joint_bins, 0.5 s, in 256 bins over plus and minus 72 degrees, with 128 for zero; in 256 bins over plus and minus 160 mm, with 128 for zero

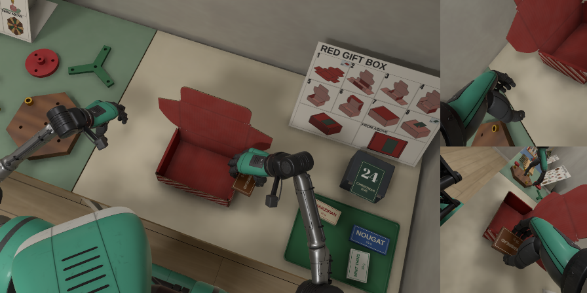R joints 59 53 -34 105 97 -88 -44, 481 -185 128, 0 -1 -100, 9 100 -1, 53, tips 15 14 124, 21 82 125, 4 82 125, -12 82 122, -28 78 109. L joints 37 56 -14 128 56 -87 25, 487 230 132, 0 0 -100, -96 28 0, 62, tips 15 -9 125, 21 -85 126, 4 -86 125, -13 -86 122, -27 -88 109. Torso joints 180. Base. Camera 91 -219 1226, 38 12 -92, 34 -94 2

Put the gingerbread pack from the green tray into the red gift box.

140 99 112 123 111 130 145 101 128 128 128 128 128 128 128 128 128 128 128 128 128 128 128 128 128 128 128 128 128 128 165 128 128 128 128 128 128 128 128 128 128 128 128 128 128 128 128 128 128 128
